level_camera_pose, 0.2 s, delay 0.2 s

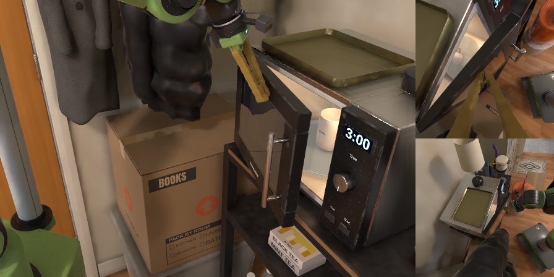R 119 374 793, 43 90 8, -34 24 -91, 0. Camera 612, 0 53 85, 100 -1 0
R530593448543590508466524409000

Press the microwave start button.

R538594450545589505464523410000
